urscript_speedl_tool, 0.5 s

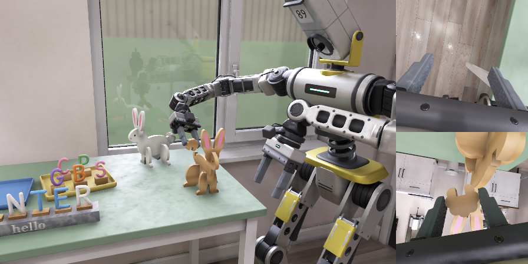R -17 350 1062, 27 56 -79, 80 32 51, 47. L 189 358 744, -38 92 -12, -32 -1 95, 80. Base. Camera 1267, 1 28 96, 100 -2 0

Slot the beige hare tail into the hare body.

speedl(in_tool([0.038, 0.077, -0.036, 0.00, 0.02, 0.74]), a=5) # right
rq_move(181) # right
speedl(in_tool([0.000, 0.000, 0.000, 0.00, 0.00, 0.00]), a=5) # left
rq_move(70) # left
set_base([0.000, 0.000, 0.000])
